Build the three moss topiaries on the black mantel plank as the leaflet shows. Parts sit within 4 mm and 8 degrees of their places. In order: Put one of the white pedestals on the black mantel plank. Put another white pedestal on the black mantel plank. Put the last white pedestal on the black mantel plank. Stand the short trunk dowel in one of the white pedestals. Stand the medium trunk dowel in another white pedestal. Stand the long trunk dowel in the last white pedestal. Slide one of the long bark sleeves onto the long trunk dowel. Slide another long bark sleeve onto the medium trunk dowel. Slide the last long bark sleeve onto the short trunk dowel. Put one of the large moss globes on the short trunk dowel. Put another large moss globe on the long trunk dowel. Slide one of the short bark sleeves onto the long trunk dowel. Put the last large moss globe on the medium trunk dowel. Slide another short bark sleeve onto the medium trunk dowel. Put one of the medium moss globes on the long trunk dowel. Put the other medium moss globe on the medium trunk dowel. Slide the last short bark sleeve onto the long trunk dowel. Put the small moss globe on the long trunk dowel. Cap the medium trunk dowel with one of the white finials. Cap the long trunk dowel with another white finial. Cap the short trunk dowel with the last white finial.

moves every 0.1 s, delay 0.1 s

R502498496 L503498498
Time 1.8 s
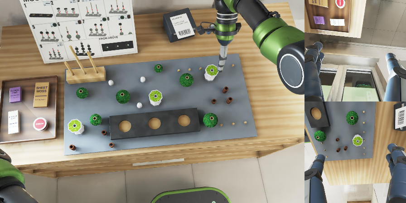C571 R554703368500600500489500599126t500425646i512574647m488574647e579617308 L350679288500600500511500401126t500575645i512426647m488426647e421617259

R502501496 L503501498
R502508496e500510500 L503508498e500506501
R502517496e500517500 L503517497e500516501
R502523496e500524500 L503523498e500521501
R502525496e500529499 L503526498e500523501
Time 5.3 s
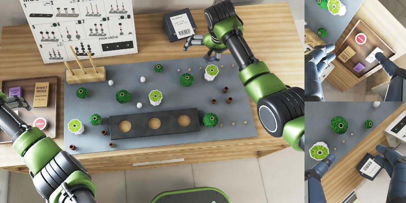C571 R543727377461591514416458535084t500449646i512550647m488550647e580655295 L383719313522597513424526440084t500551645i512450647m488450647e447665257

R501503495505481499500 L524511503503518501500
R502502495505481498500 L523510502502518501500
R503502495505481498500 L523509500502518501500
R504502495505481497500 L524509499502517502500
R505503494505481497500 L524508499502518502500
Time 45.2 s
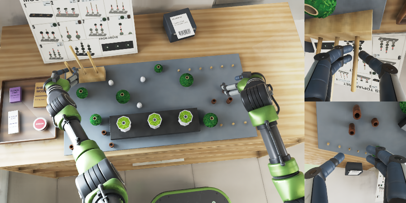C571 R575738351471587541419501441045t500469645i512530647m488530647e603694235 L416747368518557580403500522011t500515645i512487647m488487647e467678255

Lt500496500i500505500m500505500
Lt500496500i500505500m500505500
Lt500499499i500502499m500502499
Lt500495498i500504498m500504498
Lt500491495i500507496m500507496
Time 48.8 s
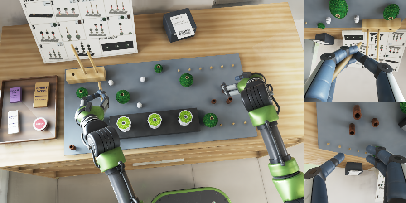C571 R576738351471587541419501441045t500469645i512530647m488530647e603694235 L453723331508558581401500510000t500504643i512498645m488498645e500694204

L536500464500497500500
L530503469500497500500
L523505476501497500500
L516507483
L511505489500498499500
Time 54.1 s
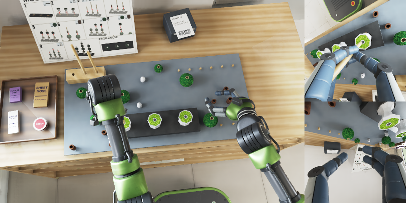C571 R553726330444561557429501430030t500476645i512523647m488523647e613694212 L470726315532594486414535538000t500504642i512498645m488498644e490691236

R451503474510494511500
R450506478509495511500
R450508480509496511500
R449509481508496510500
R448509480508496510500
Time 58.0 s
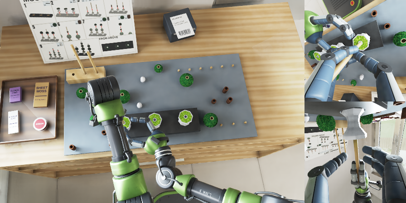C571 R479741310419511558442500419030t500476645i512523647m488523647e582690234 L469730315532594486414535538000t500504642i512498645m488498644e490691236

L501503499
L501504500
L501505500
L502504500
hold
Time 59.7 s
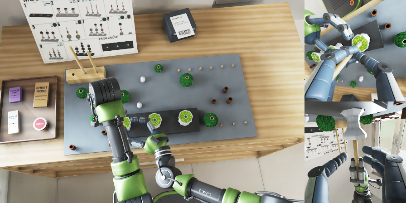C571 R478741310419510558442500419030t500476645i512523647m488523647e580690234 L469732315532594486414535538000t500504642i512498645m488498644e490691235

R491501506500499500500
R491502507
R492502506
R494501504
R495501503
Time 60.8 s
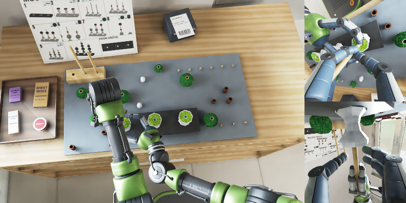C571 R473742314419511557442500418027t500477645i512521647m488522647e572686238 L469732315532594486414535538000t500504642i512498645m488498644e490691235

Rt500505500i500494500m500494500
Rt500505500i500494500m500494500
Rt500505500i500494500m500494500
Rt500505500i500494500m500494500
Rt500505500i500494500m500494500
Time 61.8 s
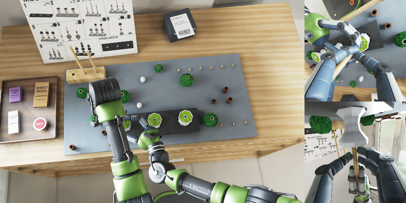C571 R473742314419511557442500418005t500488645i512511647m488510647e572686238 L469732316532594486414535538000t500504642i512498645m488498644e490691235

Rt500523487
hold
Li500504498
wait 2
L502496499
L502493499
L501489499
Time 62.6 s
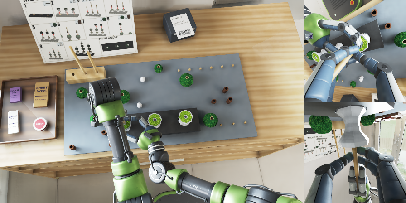C571 R472742314419510557442500418003t500490644i512510646m488509646e572686238 L469732315532594486414535538000t500503642i512498644m488498644e490691235

L501486499
L501483500i500503499
L501483499
L501483499
L500483499
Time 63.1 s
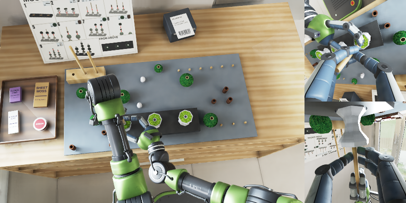C571 R473742314419510557442500418003t500490644i512510646m488509646e572686238 L469725315531594486414534538000t500503642i512499645m488498644e490691236

L500483499
L501483499
L501483500
L502483500
L502483500
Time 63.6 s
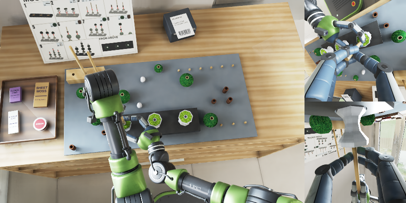C571 R473742314419511557442500418003t500490644i512510646m488509646e572686238 L469719315531594486414534538000t500503642i512499645m488498644e489690238

L502484499
L501484499
L501485499m500504499
R501499499 L501500499
hold
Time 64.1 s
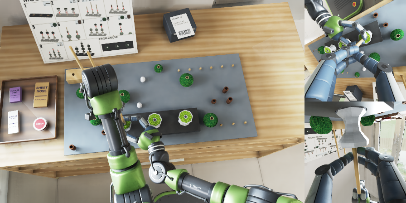C571 R473742314419511557442500418003t500490644i512510646m488509646e572686238 L469712316532594486414534538000t500503642i512499645m488498645e489689241

hold
Li500504498m500504498
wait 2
L501495499
R500500500 L501490499
R500501500 L501485499
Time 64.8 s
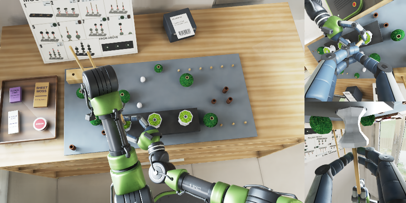C571 R473742314419511557442500418003t500490644i512510646m488509646e572686238 L469714315532594486414535538000t500503642i512499644m488499645e489689240

R500501500t500519490i500480491m500481491 L501482500
Rt500509496i500491496m500491496 L501484500t500499499i500500499m500501499
R501500499t500499500i500501500m500501500 L502488500t500508502i500491501m500491501
Rt500498500i500502500m500502500 L502494499t500517503i500482502m500482502
Rt500498500i500503500m500503500 Lt500518503i500481502m500482502
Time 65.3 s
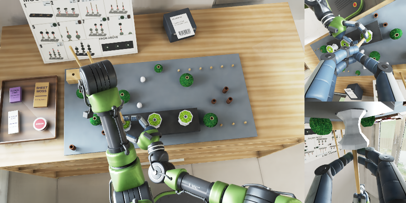C571 R472743314419511557442500418004t500489644i512511647m488510646e571686239 L469707316532594486414534538000t500504642i512498644m488497645e488688243

Rt500497500i500503500m500503500
Rt500490501i500510500m500511500
Rt500490501 L501499499m500497500
hold
hold
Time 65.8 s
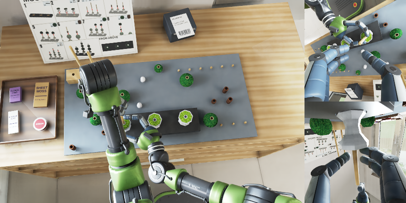C571 R472743314419511557442500418022t500480645i512519647m488519647e571686239 L469707316532594486414535538026t500522646i512479646m488480647e488688243

hold
hold
hold
hold
R503498498 L504501502502497498500t500499500m500501500
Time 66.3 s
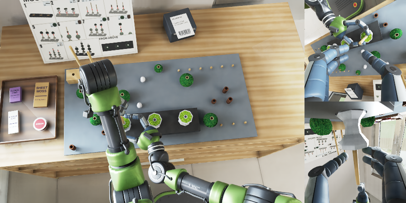C571 R472743314419511557442500418029t500477645i512522647m488522647e571686239 L469707316532594486414535538027t500522646i512479646m488479647e488688243

R506497496 L507504506504494495500t500495498i500503499m500504499
R509496494 L510506511507490492500t500498500i500501500m500501500
R510496492 L512507514508487489500t500495498i500504499m500504499
R512495491 L513506516508485488500t500501501i500501501m500500501
R512495490 L513505516508485487500t500498500i500501500m500502500
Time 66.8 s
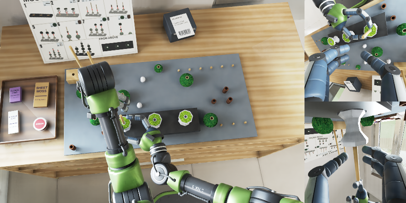C571 R475742312419511557442500418029t500477645i512522647m488522647e575688237 L472709320541591497414540531022t500519645i512480646m488481646e488689242

R512494491 L513504516508485487500t500502501i500498501m500499501
R514494492500500500500 L512503516508484486500i500500501
R520490493499500499500 L511501516507484486500m500499500
R526486493498501498500 L510500515506484486500i500501500
R531482494497501496500 L509499514505485486500
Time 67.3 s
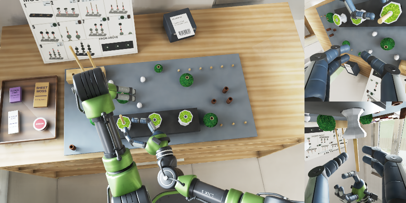C571 R482739308419512557442500418029t500477645i512522647m488522647e589692231 L478711329558578521419557514022t500520645i512481647m488481647e487690239

R533480495497501496500 L507498514505485486500
R533479496497501496500 L506497514505485486500
R532479497497502496500 L505496513504484486500
R531480496497502496500 L504495512503484485500
R532481496497502496500 L502495512503484485500
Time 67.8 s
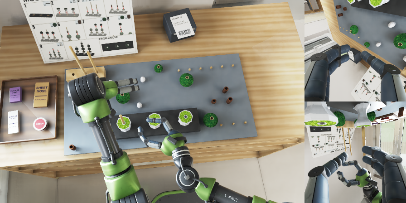C571 R495732307421520558441500419029t500476645i512522647m488522647e603694225 L481710336566564540430572501022t500520645i512481647m488481647e487690237

R534482497497501495500 L501495512503485485500
R535482499496501495500 L501494511502485485500
R535484502496502495500 L500494510502485485500
R534487505496503494500 L499494509501485485500
R534491508495503494500 L498494509501485484500
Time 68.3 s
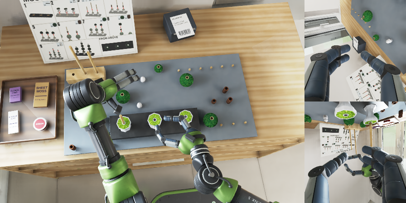C571 R510724306424530558439500421029t500477645i512522647m488522647e616694218 L481707342567546558451586490022t500520645i512481647m488481647e486691235

R533495510495503493500 L497494509501485484500
R532498513495503493500 L495494509500485484500
R532500515494504493500 L494493508500486484500
R532500516494504493500 L493494507499486484500
R533500516494504493500 L493494506499486484500
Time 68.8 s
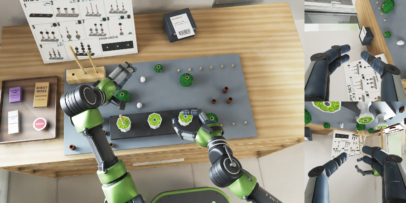C571 R525722312431543558435500424029t500476645i512522647m488522647e620693213 L479704347561529574477596481022t500520645i512481647m488481647e486691233

R533501516494504493500 L492495506499486484500
R533501515494504494500 L492495505499486484500
R533501515494504494500 L491496505498486484500
R533502516494504493500 L490497504498487483500
R534501517494504493500 L490497504498487483500
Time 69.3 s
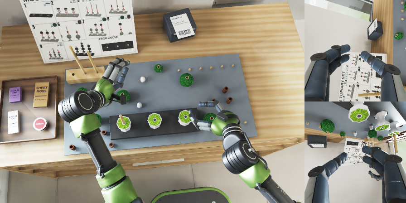C571 R540723320439555557431500428029t500476645i512522647m488522647e619693210 L475702350549516586507597478022t500520645i512482647m488481647e487692231

R534501517494504493500 L489498503498487483500
R532502517493504493500 L489498503497487483500
R530504518493504493500t500497500i500503500m500503500 L488499502497488483500
R529507519493504494500 L488500501497488483500
R528511519493505494500 L488501501497488482500
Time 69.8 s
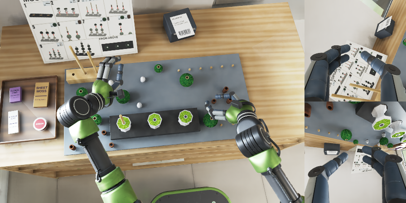C571 R557725329450568554427500432031t500475645i512523647m488523647e613694212 L469701353532508594540589479022t500520645i512481647m488481647e487692229

R525513521493505494500m500501500 L488501500496488482500
R523516522493505494500 L487501499496489482500
R521519522493505494500 L487501498496489483500
R519521522493505494500 L488501498496489482500
R519521522493505494500 L489502498496489482500
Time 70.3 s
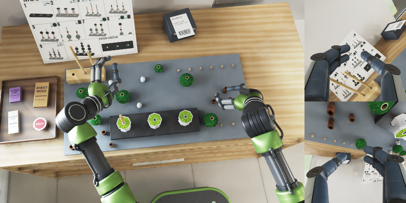C571 R567732338460577549422499437034t500474645i512525647m488525647e608694220 L463702353518507598565574483022t500520645i512481647m488481647e487692228

R518521521494505494500 L489503497496489482500
R517520519494504495500 L489504497497491484500
R514517516495504496500 L491504497497492486500
R511512513496503497500 L493503498498494489500
R508507509497502498500 L496502498498496492500
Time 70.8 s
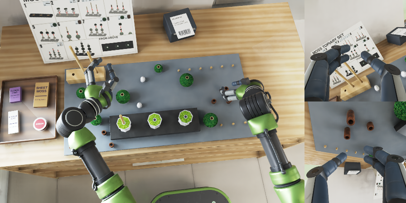C571 R575741347469585543418500442034t500474645i512525647m488525647e604694231 L457704352504510599584553491022t500520645i512481647m488481647e487693226

R505503504
R503501501
R501500499
hold
hold
L501499499
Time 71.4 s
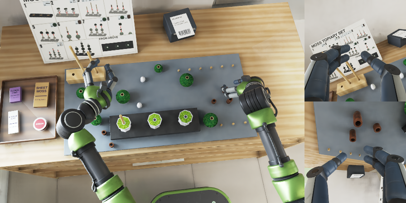C571 R577744350472587541417500444034t500474645i512525647m488525647e604694234 L456704352502512599588547493022t500520645i512481647m488481647e488693226

hold
L498501499500498497500
L495504499500495493500
L491508498499492488500
L488511497499491485500
L486513497498490484500
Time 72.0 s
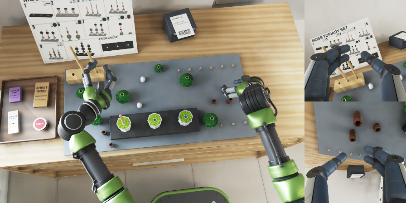C571 R576744350472586541417500444034t500474645i512525647m488525647e604694234 L454707352496513599593538499022t500520645i512482647m488481647e488693225

L486514497498490483500
L487515497499489483500
L487516497499489483500
L488518497499489483500
L488520497499489483500
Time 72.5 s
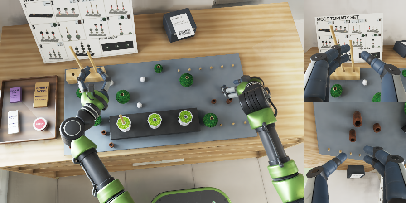C571 R576744350472587541417500444034t500474645i512525647m488525647e604694234 L447714351484518597598512514022t500520645i512481647m488481647e488693224

L488524500500489484500
L489529504501489485500
L494536513503489490500
L498541520504490496500
L503539523504492504500
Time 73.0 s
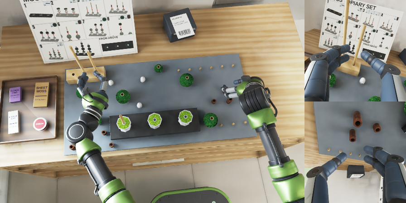C571 R576744350472586541417500444034t500474645i512525647m488525647e604694234 L442727354472520594595490530022t500520645i512481647m488481647e487693226

L507532522503495509500
L509523518501497510500
L509515512500499508500
L506508506
L503502501500500502500
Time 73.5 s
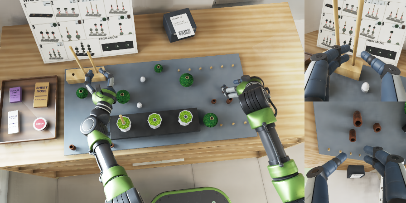C571 R576744350472587541417500444034t500474645i512525647m488525647e604694234 L444740362464514592593499536022t500520645i512481647m488481647e483690237

hold
hold
hold
L499500502
L498500505
L497501509
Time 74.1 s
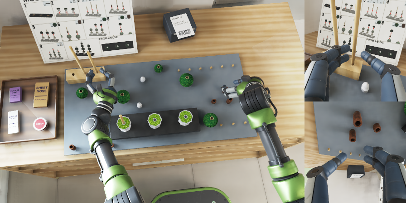C571 R576744350472586541417500444034t500474645i512525647m488525647e604694234 L445740363464513592593500536022t500520645i512481647m488481647e483689238

L496502511
L495503512
L495502512
L496501511
L497501509
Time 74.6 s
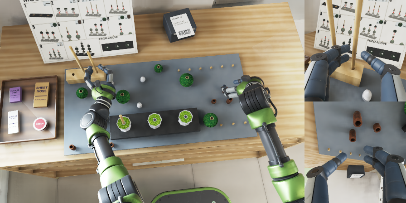C571 R576744350472587541417500444034t500474645i512525647m488525647e604694234 L442742368464513592593500536022t500520645i512481647m488481647e479686246

L498501506
L498500504
L499500501
hold
hold
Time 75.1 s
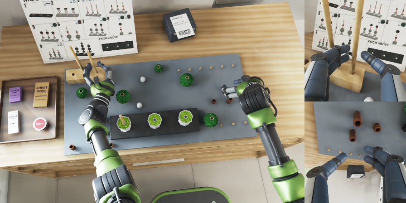C571 R576744350472587541417500444034t500474645i512525647m488525647e604694234 L441742371464513592593500536022t500520645i512481647m488481647e476682252

Lt500496500i500504500m500504500
Li500505500m500505500
Lt500496500i500505500m500505500
Lt500496500i500505500m500505500
Lt500496500i500505500m500505500
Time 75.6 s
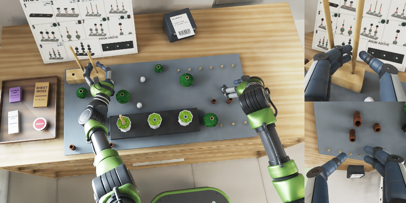C571 R576744350472587541417500444034t500474645i512525647m488525647e604694234 L441743371464513592593500536013t500516645i512486647m488486647e476682252

Lt500496500i500505500m500505500
Lt500496500i500505500m500505500
Lt500501500i500505500m500501500
Lt500499499i500501499m500502499
Lt500494498i500504498m500505498
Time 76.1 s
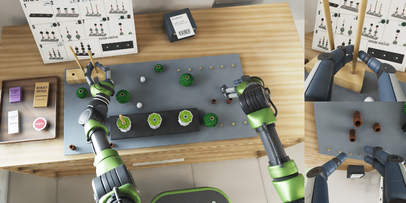C571 R576744350472586541417500444034t500474645i512525647m488525647e604694234 L441743371464513592593500536007t500514646i512491647m488489647e476682252

Lt500488496i500506497m500508497
Lt500486494i500509496m500510496
Lt500489495m500510496
Li500508496m500511495
L501498498
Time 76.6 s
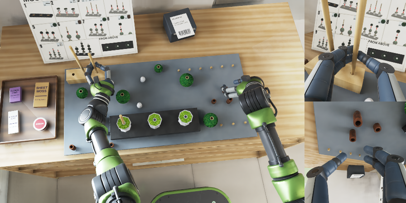C571 R576744350472587541417500444034t500474645i512525647m488525647e604694234 L441743372464513592593500536000t500509644i512495645m488492646e476682252

Li500507497
Li500505498m500509496
hold
Lt500492497i500504499m500508497
Lt500497499i500502500m500503499
Lt500501500i500499500m500499500
Lt500502500i500498500m500498500
Lt500503499i500497499m500497499
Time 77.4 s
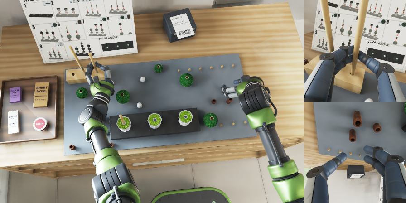C571 R576744350472587541417500444034t500474645i512525647m488525647e604694234 L441743372464513592593500536000t500510644i512496645m488492646e476682252

Lt500504499i500496499m500496499
Lt500506500i500490500m500493500
Lt500507501i500489501
Lt500504502
L501499497i500496501m500498501
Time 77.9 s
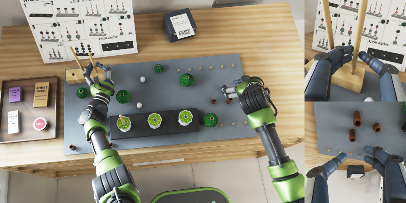C571 R576744350472586541417500444034t500474645i512525647m488525647e604694234 L441743371464513592593500536013t500516644i512487645m488485646e476682252

L502499494i500499501
L502499493
hold
hold
hold
